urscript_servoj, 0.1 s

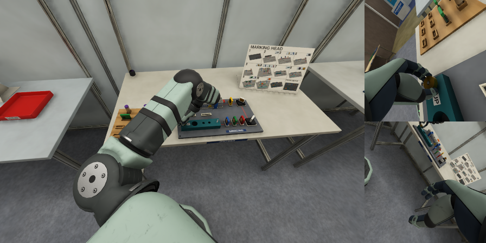R joints 149 36 -66 97 -69 -42 -80, 322 -486 182, 0 0 -100, 57 82 0, 51, tips 12 8 104, 20 71 105, 5 71 105, -8 34 56. L joints 108 6 7 67 59 -64 106, 465 338 58, 0 0 -100, 92 -39 0, 21, tips 13 -21 104, 20 -55 106, 5 -54 105, -8 -34 48. Torso joints 776. Base. Head 40 52. Camera 112 46 653, 47 40 -78, 64 -76 0
servoj([2.5996, 0.6242, -1.1602, 1.6890, -1.2033, -0.7319, -1.4006]) # right
rq_move(95) # right
set_thumb([0.012, 0.008, 0.104]) # right
set_index([0.020, 0.071, 0.105]) # right
set_middle([0.005, 0.071, 0.105]) # right
set_ring([-0.008, 0.034, 0.056]) # right
servoj([1.8783, 0.1061, 0.1145, 1.1715, 1.0356, -1.1095, 1.8560]) # left
rq_move(188) # left
set_thumb([0.013, -0.021, 0.104]) # left
set_index([0.020, -0.055, 0.106]) # left
set_middle([0.005, -0.054, 0.105]) # left
set_ring([-0.008, -0.034, 0.048]) # left
set_torso([0.776])
set_base([0.000, 0.000, 0.0000])
set_head([0.7003, 0.9007])

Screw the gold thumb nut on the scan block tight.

servoj([2.5995, 0.6216, -1.1597, 1.6912, -1.2030, -0.7308, -1.4003]) # right
rq_move(93) # right
set_thumb([0.012, 0.007, 0.105]) # right
servoj([1.9898, 0.0653, 0.1244, 1.4449, 0.9339, -0.7684, 1.6703]) # left
rq_move(235) # left
set_thumb([0.015, -0.039, 0.099]) # left
set_index([0.019, -0.044, 0.103]) # left
set_middle([0.005, -0.045, 0.102]) # left
set_base([0.000, 0.000, -0.0001])
